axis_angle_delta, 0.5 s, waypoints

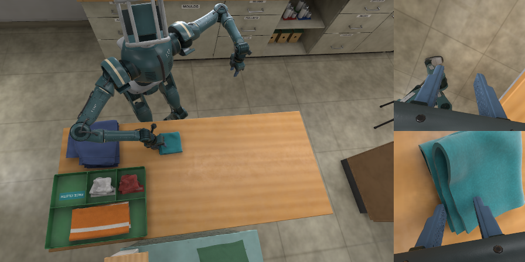R 380 -209 34, 20 30 -93, 52 78 36, 40. L 307 447 175, 1 0 -100, 94 -34 1, 44. Base. Camera 782 -398 1323, -24 30 -92, 64 76 8

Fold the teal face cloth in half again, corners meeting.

right position: -0.2 -0.4 0.5; rotation: -0.83 0.55 0.00 8.7; gripper: 5.1
left position: 0.0 0.0 0.0
